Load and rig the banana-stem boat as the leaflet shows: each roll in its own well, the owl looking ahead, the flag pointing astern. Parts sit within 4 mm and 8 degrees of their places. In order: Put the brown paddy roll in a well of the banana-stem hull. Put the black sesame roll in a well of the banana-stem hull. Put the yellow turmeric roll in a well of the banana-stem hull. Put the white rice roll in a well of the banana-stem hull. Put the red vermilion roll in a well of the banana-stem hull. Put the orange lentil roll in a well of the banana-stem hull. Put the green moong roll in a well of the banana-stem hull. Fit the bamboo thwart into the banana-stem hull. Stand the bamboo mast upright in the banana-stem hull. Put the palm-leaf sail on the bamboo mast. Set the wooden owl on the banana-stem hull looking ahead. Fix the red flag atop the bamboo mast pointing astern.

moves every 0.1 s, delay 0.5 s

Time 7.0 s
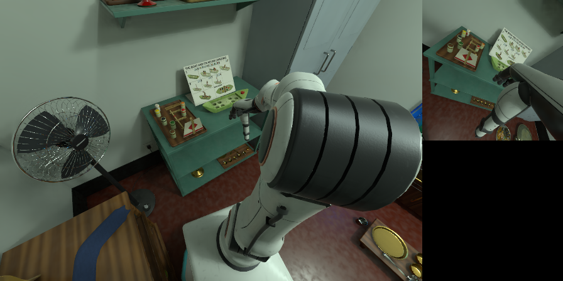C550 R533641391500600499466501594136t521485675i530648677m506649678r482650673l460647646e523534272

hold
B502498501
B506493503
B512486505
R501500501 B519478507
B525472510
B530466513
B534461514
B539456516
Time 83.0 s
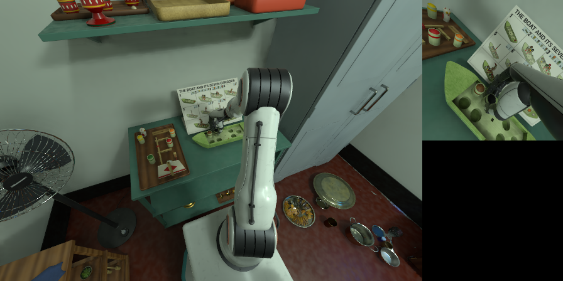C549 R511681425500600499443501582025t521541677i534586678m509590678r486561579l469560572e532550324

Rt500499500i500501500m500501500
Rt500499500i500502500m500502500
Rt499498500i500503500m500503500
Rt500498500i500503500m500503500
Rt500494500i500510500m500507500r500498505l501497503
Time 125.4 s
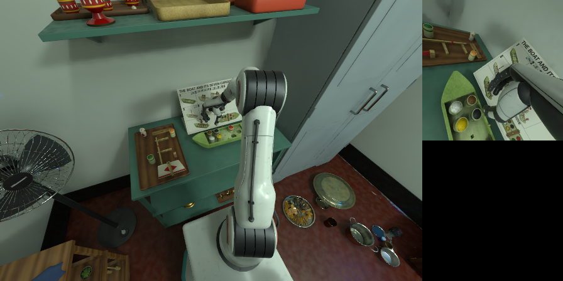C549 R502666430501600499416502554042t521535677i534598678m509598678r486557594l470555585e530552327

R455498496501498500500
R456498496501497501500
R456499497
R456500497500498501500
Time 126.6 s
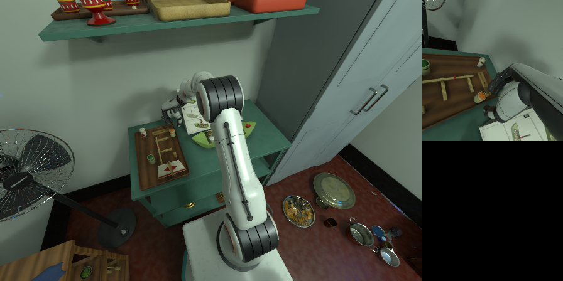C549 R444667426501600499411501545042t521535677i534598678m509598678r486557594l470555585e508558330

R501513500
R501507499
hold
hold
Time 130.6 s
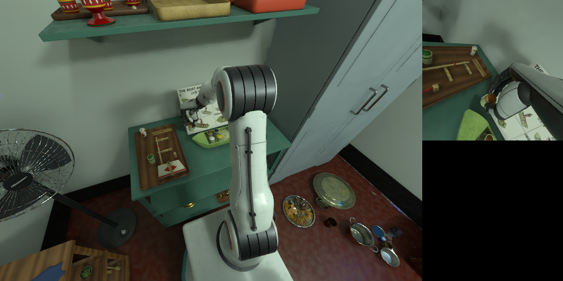C549 R477661419500600500424500565026t521543677i534588678m509591678r486560580l469559572e522544315

R546500507500507499500
R545500507500507499500
R545500507500507499500
R546500506500507499500
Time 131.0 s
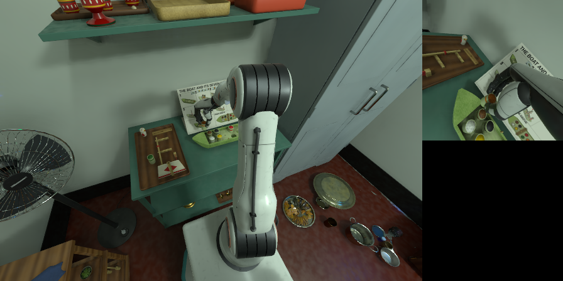C549 R495662422500600499430500572026t521543677i534588678m509591678r486560580l469559572e527544315

R545500506500507499500
R544499507500507499500
R543499507500507499500
R542500506500507499500
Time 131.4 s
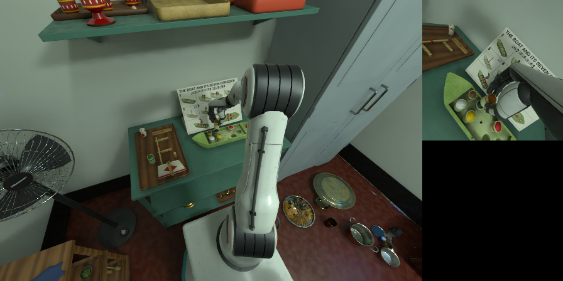C549 R516662426499600499439500579025t521543677i534588678m509591678r486560580l469559572e534545316

R537504505501506499500
R525511504501504500500
R513518502500502499500
R505522500500501499500
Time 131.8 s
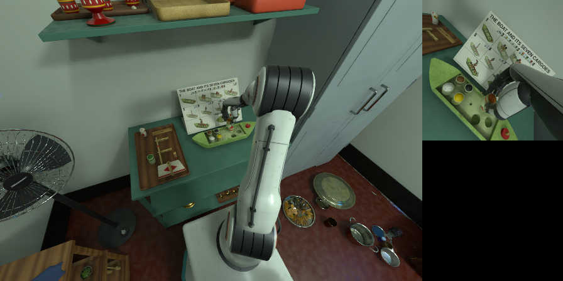C549 R536662429499600499448501585025t521543677i534588678m509591678r486560580l469559572e540546318

R500522499
R499520499
R499515499
R499509499
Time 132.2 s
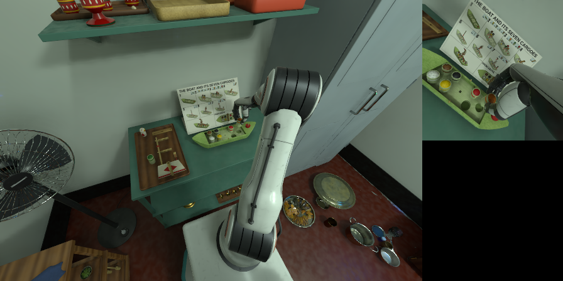C549 R549665432499600499454500589025t521543677i534588678m509591678r486560580l469559572e544549320

R499505499
hold
hold
hold
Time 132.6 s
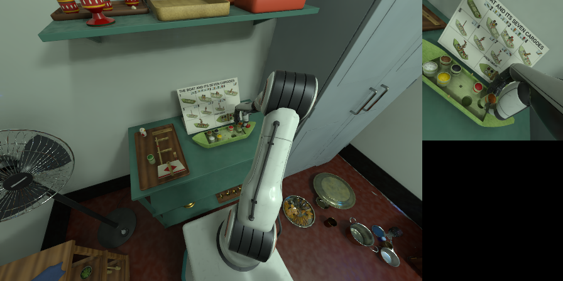C549 R550675432499600499455501589025t521543677i534588678m509591678r486560580l469559572e546552325

hold
hold
R499498498
hold
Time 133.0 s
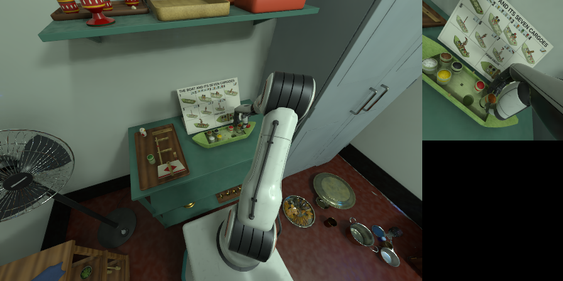C549 R550678432500600499455501589025t521543677i534588678m509591678r486560580l469559572e546553326

R499499499
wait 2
R500499499
R500500498
R500502498
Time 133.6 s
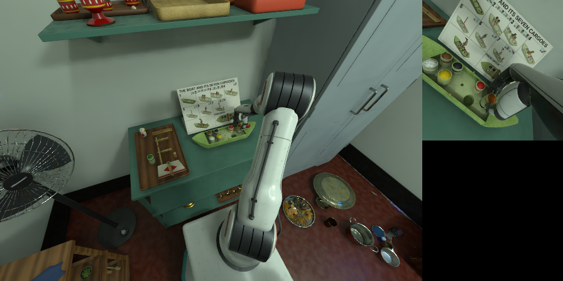C549 R550678432500600499455501589025t521543677i534588678m509591678r486560580l469559572e546553326

R500503498
R500502499
R500501499
hold
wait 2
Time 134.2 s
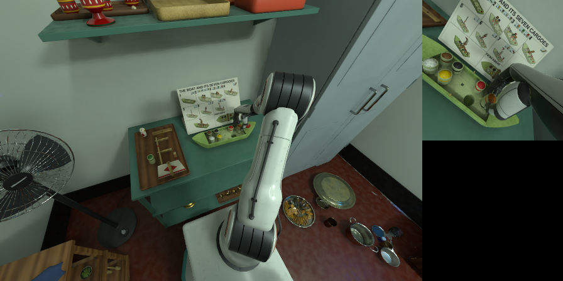C549 R550679432500600499455501589025t521543677i534588678m509591678r486560580l469559572e546554326

R500501499
R500503499
R500503499
R500502498
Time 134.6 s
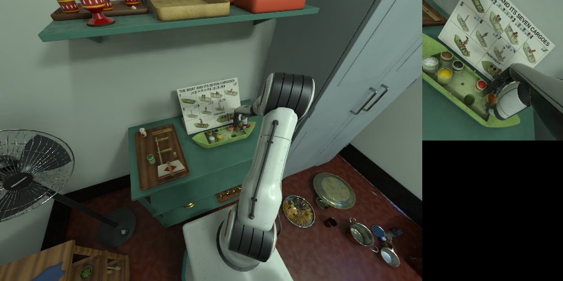C549 R550679432500600499455501589025t521543677i534588678m509591678r486560580l469559572e546554326

R500501499
R500501499
hold
Rt500510497i500496499r499501499
hold
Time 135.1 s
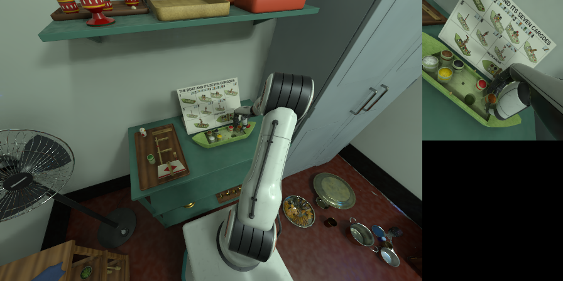C549 R550681432500600499455501589025t521543677i534588678m509591678r486560580l469559572e546554327

hold
R500499499t500505499i499498500m500497499
Rt501500500i499500500m500499500r501500500
Rt500499500i500501500m500501500
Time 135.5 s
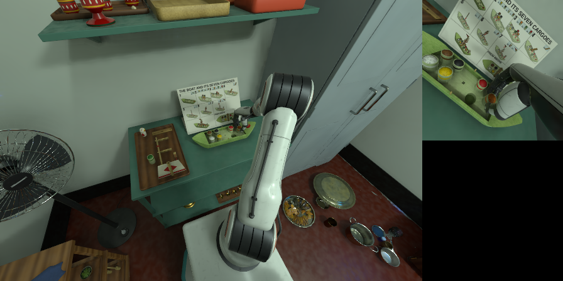C549 R550682432500600499455501589025t521543677i534588678m509591678r486560580l469559572e546555327

Rt500499500i500502500m500502500
Rt500498500i500503500m500503500
Rt500497500i500503500m500503500r499500500
Rt500494500i500507500m500506500r499500504l500498505
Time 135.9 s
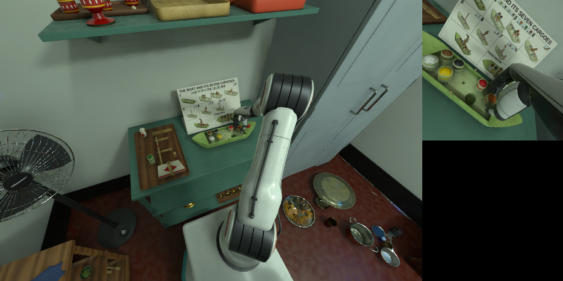C549 R550682432500600499455501589026t521542676i534588678m509591678r485561579l469559572e546555327

Rm500504499r500498505
Ri500505500r500496506l501498508
Rr500498508
Rl500501504
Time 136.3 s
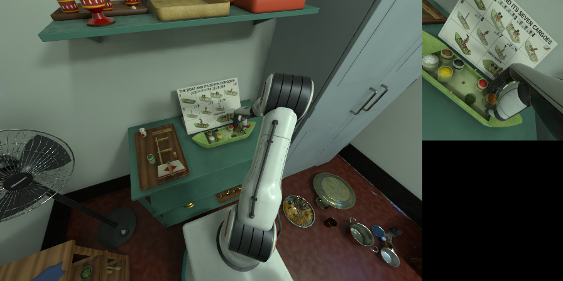C549 R550682432500600499455501589030t521540677i534590678m509593679r486560580l469559572e546555327

Rt501500500r500501505l500500502
Rr500500503l500500502
hold
Rl501499501
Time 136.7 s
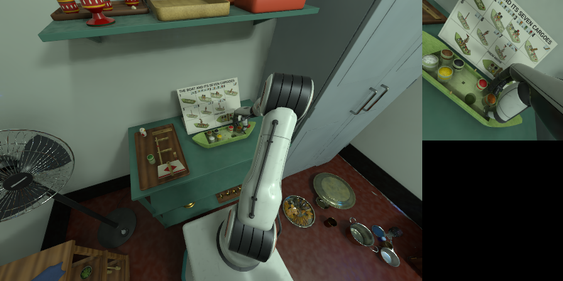C549 R550682432500600499455501589042t521535677i534597678m509598678r486558585l469557578e546555327

Rr500500501l501499501
hold
R499495499
R499488499l500500501
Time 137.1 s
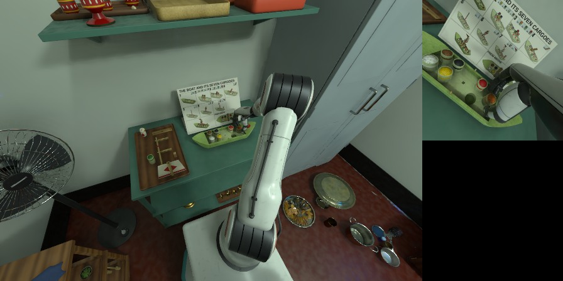C549 R550682432500600499455501589042t521535677i534598678m509598678r486557593l470556584e546555327

R500479498
R501472498
R498467497500499500500
R491468495500498500500
R480475491500496500500
R468486486499493500500
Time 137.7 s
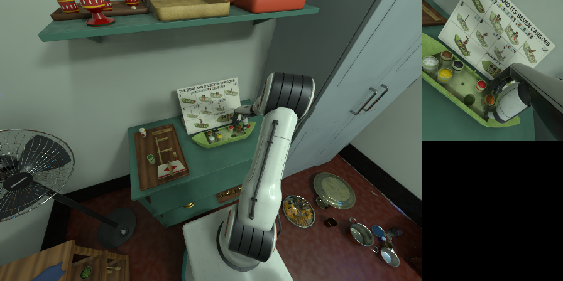C549 R549679432500600499455501589042t521535677i534598678m509598678r486557594l470556585e546554326

R459496483499490500500
R457499482500490500500
R457499481500490500500
R459499481499490501500
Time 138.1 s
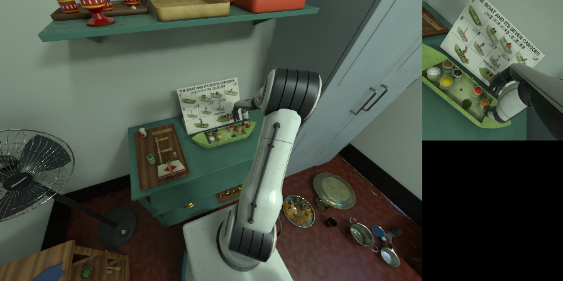C549 R547666430500600500453500588042t521535677i534598678m509598678r486557594l470556585e544549320

R460499481499490501500
R459499482500490501500
R457499481500489501500
R457499482499490501500
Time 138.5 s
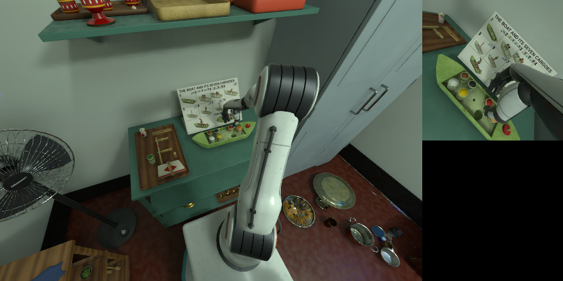C549 R528664422501600500440501580042t521535677i534598678m509598678r486557594l470556585e537544314

R457498482499490501500
R458498483500490501500
R458498483500490501500
R458499483499490501500
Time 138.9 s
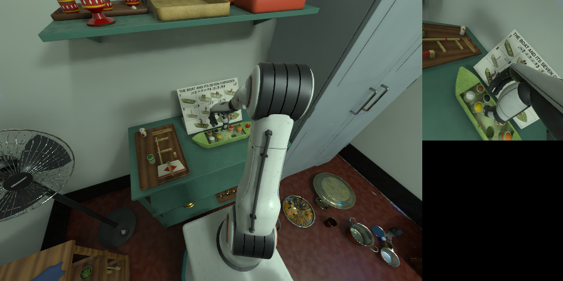C549 R510664415501600500428501570042t521535677i534598678m509598678r486557594l470556585e532542311

R457499481499490501500
R458499480500490501500
R459499479500490501500
R460499481500490501500
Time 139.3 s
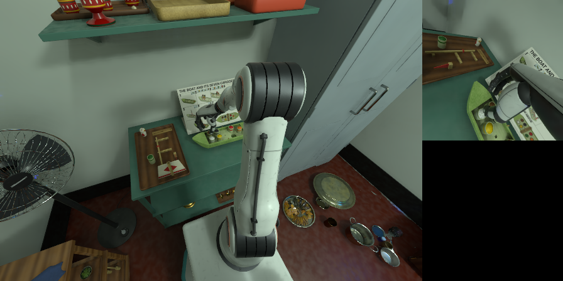C549 R492663408501600500419501558042t521535677i534598678m509598678r486557594l470556585e527540309

R459498483500490501500
R458497483500490501500
R458497482500490501500
R459498481500490501500
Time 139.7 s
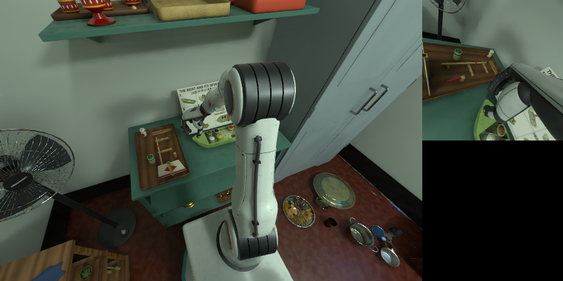C549 R475663400501600499412502547042t521535677i534598678m509598678r486557594l470556585e523540308

R460500480499491502500
R460502479499491502500
R460502480500491501500
R460501480500492501500
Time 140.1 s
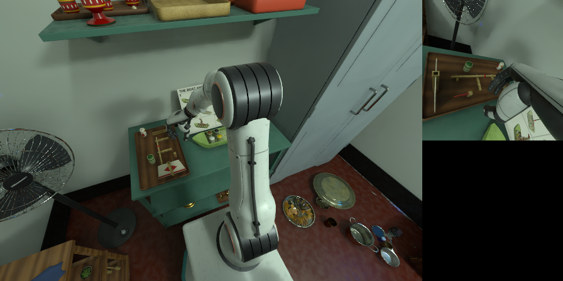C549 R457663393502600500406502533042t521535677i534598678m509598678r486557594l470556585e518540307

R460500479500492501500
R462501478500491501500
R467506481500492501500
R478513487500495502500
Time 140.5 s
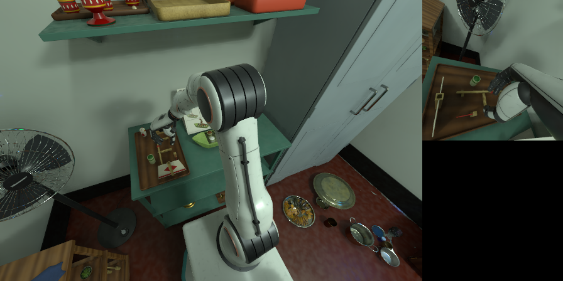C549 R439663384501600499402502519042t521535677i534598678m509598678r486557594l470556585e512542308

R488521493500497502500
R497526497
R501526499
R503523499
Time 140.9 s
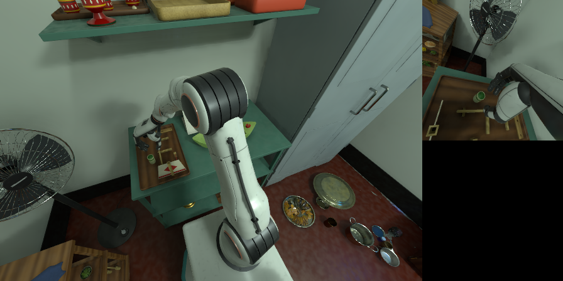C549 R422664376502600499400502506042t521535677i534598678m509598678r486557594l470556585e504544308

R503517500
R502513500
R501508500
hold
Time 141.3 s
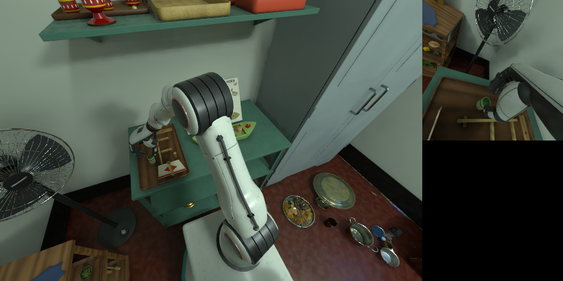C549 R417674373501600499400501502042t521535677i534598678m509598678r486557594l470556585e499548312

hold
hold
hold
hold
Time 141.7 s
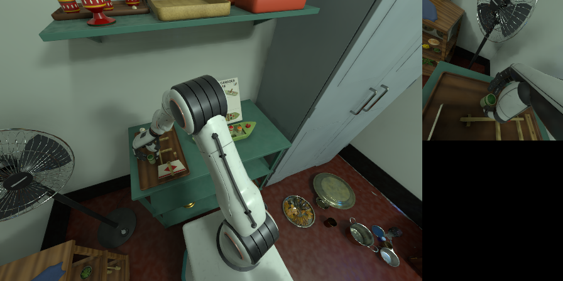C549 R417682373501600499400501502042t521535677i534598678m509598678r486557594l470556585e497551315

R502499500
R503499500
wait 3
R500499500t500505500i500494500m500495500
R499499500
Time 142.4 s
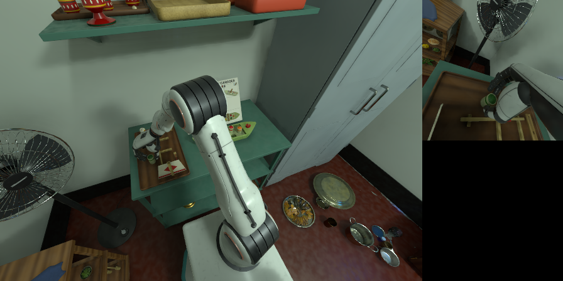C549 R417682373501600499400501502042t521535677i534598678m509598678r486557594l470556585e497551315

Rt500505500i500494500m500495500
Rt500504500i500494500m500495500
Rt500504500i500494500m500495500
Rt499500500i500494500m500495500
Rt500501500i499498500m500499500
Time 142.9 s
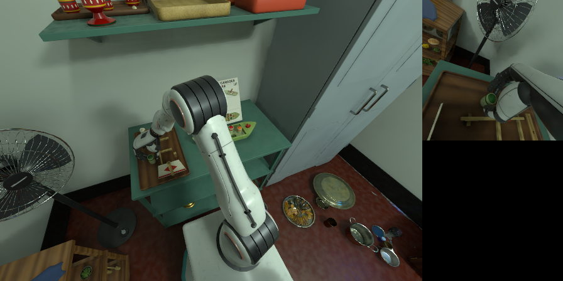C549 R418682373501600499400501502037t522537677i534595678m509595678r486557594l470556585e497551316

Rt500506499i499498499m500499499r500500498l501500499
Rt501511497i499497498m500498498r500500496l501500496
Rt501512497i499496498m500496498r500500496
R501498500t501508498m500496499r500500496l501501496
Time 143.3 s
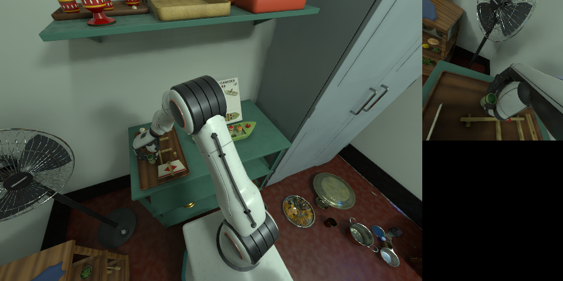C549 R417682373501600499400501502028t522541677i534588679m509590678r486557594l470556585e497551316

R502491499r500500496l501501496
R502482499r500500496
R501473499r500501496l500501497
R502468500t500508498r500501496l500501497
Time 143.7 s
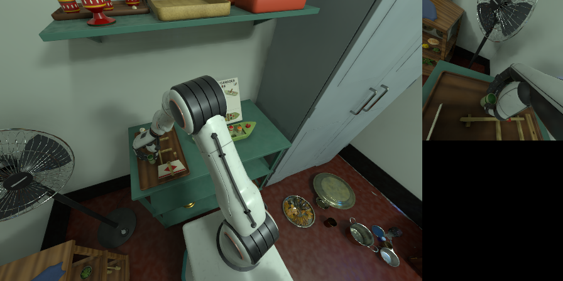C549 R417682373501600499400501502026t522542676i534588678m509590678r486557591l470556582e497551316

R504465502
R509466504t500509498m500496498r499501496l500501497
R522476508l500501497
R534488512r499502498
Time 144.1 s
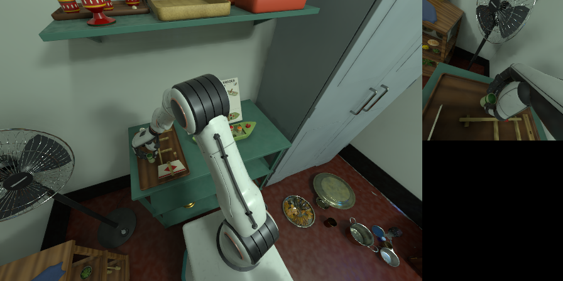C549 R418676373500600500400500502026t522542676i533588678m509590678r486557586l470557577e499549313

R541496515r500502499l500501499
R542499515
R543499515499499499500r500502499
R545499516
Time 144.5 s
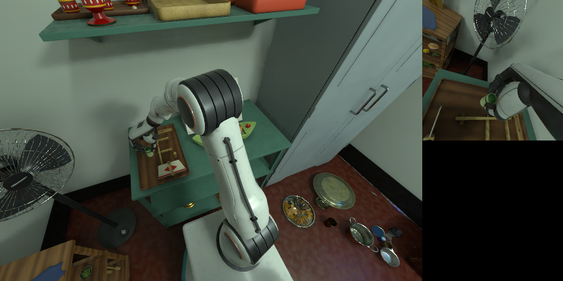C549 R420663374500600500400500502026t522542676i533588678m509590678r486558582l470559574e503545309

R545500517
R545501517
R544502516500499499500
R544502516
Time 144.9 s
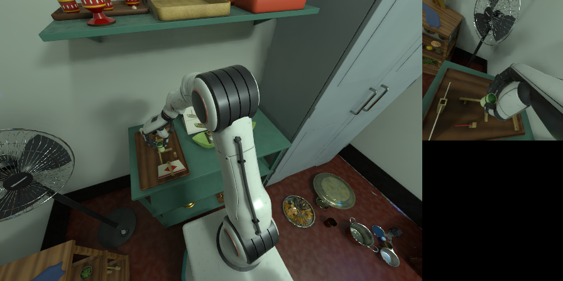C549 R437662381500600500400500502026t522542676i533588678m509590678r486560580l469560572e509543308

R545501516
R544499516
R543499517499499499500
R543500518
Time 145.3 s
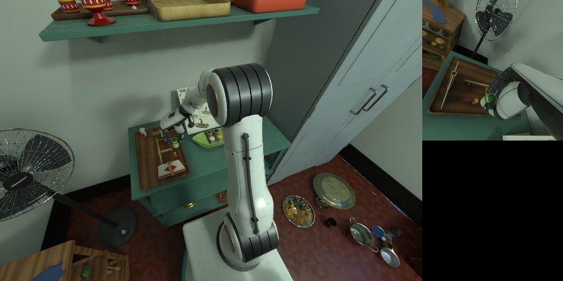C549 R455662388500600500400500501026t522542676i533588678m509590678r486561580l469560572e515543311

R543500518500499499500
R544499517
R543499515
R544500515
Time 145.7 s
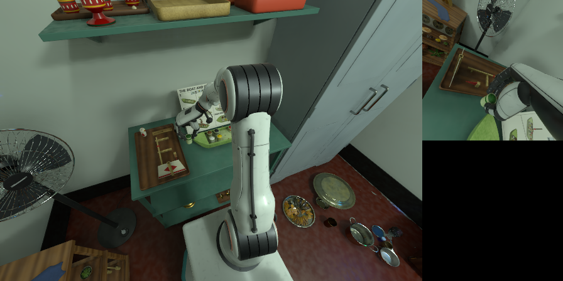C549 R474662395500600500400500500026t522542676i533588678m509590678r486561580l469560572e521544314

R544500516
R544500517500499499500
R544499516
R544499515
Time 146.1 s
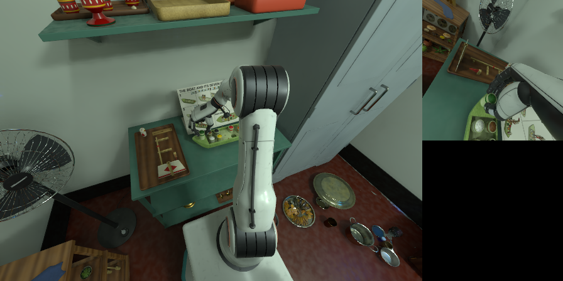C549 R493662403500600500400500499026t522542676i533588678m509590678r486561580l469560572e527546319

R543499515
R542500516500499499500
R540501516
R538503515
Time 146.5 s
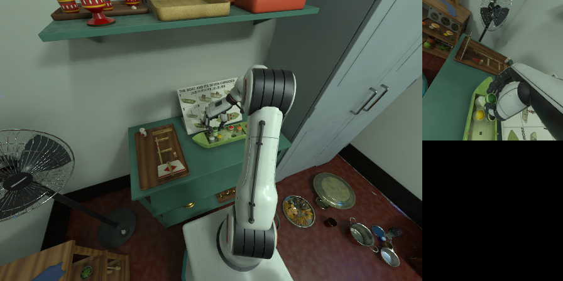C549 R514662411500600500400500498026t522542676i533588678m509590678r486561580l469560572e536552326

R529509511
R517516506
R507522502
R501523500
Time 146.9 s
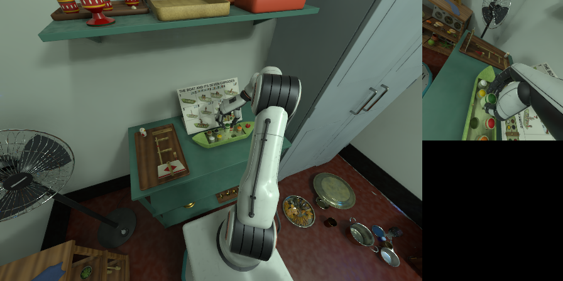C549 R532662418500600500400500497026t522542676i533588678m509590678r486561580l469560572e544559332

R498521499
R498516498
R499511498
R499507499
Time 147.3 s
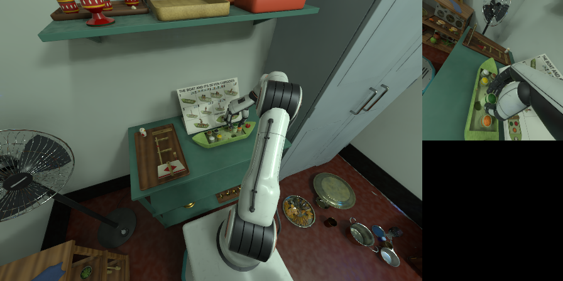C549 R541667422500600499400500497026t522542676i533588678m509590678r486561580l469560572e548564336

hold
hold
R500499499
hold
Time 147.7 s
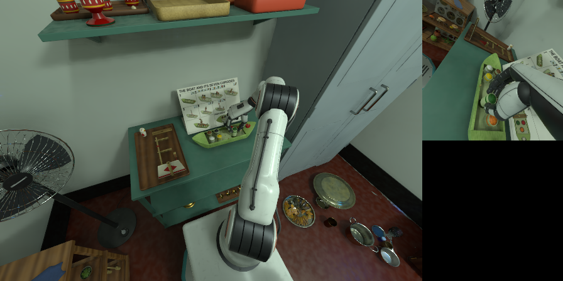C549 R541676422501600499400501497026t522542676i533588678m509590678r486561580l469560572e548568339

hold
hold
R499499499
R498499498
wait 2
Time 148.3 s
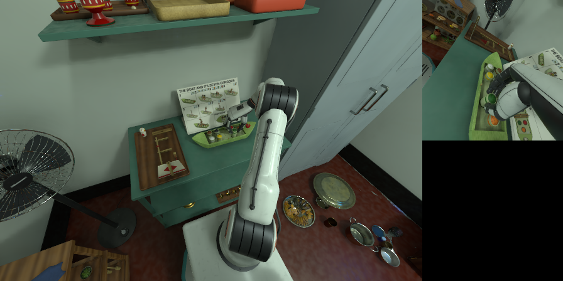C549 R541678422501600500400501497026t522542676i533588678m509590678r486561580l469560572e548568340

hold
R500499499
R500500499
R500502499
R500502499
R500502499
R500501498
R500501499
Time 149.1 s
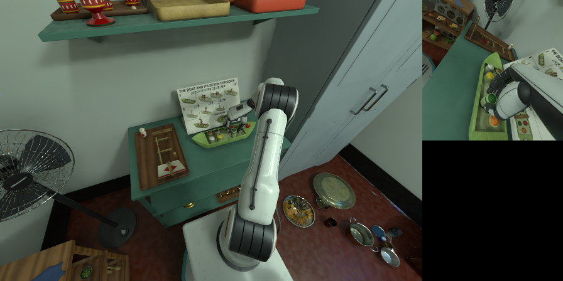C549 R541678422501600500400501497026t522542676i533588678m509590678r486561580l469560572e548568339

R500501499
hold
hold
Ri500496499m499495498
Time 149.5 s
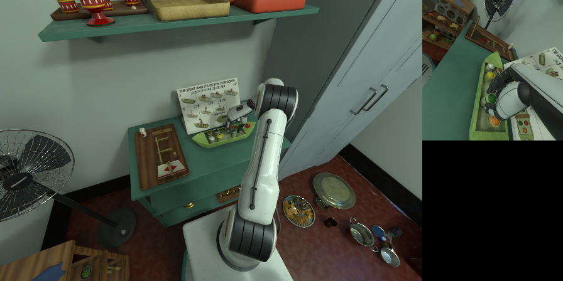C549 R541679422501600499400501497026t522542676i533588678m509590678r486561580l469560572e548569340

hold
R499499499
R499501499
R500502499
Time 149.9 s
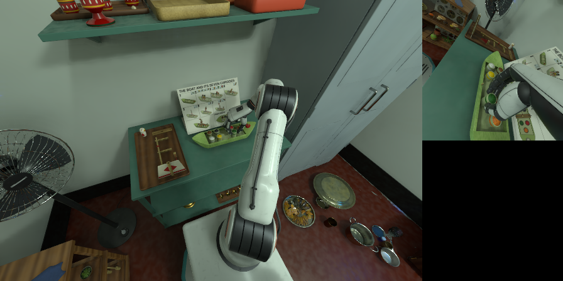C549 R541680421501600499400501497026t522542676i533588678m509590677r486561580l469560572e549569340

R500503499
R500503499
R500503499
R500502499
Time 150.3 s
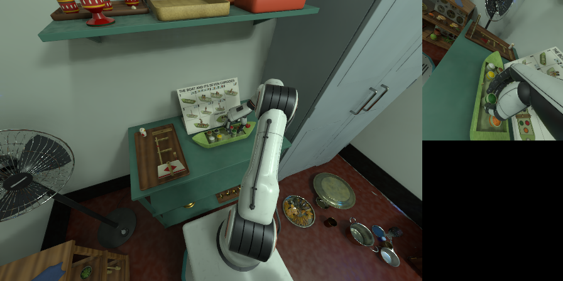C549 R541680422501600500400501497026t522542676i534587678m508590677r486561580l469560572e548569340

hold
hold
hold
R499499499t500505499i500498500m500498500
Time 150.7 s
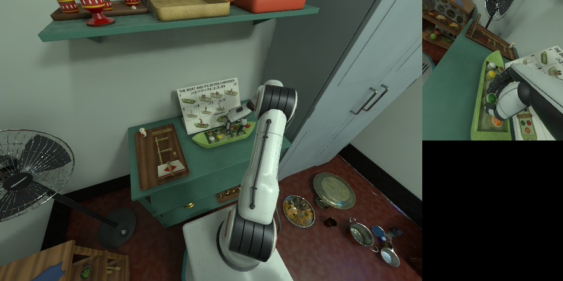C549 R541682421501600499400501497026t522542676i534587678m508590677r486561580l469560572e549570340

Rt499500500i500499500m500499500
Rt500499500i500501500m500501500
Rt500498500i500502500m500502500
Rt500498500i500503500
Rt500497500i500503500m500503500
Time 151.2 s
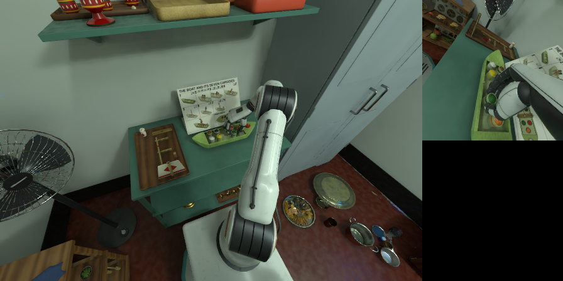C549 R541682422501600500400501497026t522542676i534587678m508590677r486561580l469560572e549570341

Rt500495500i500508500m500505500r500497504l501497503
Rr500496505l500498504
Rm501503500r500498508l501497508
Ri499502500r500499506l500499505
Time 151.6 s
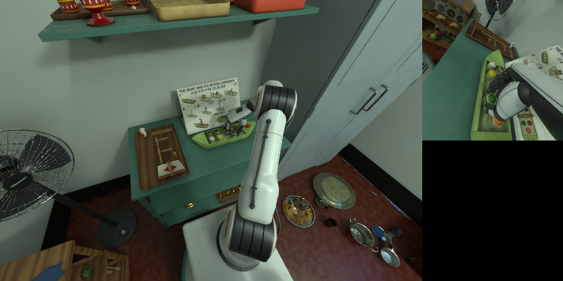C549 R541682422501600500400501497030t521539677i534590678m508592678r486561580l469560572e549570341

hold
Rm500501500r500500503l500500502
Rr500500503l501500502
Rr500500503l501500502
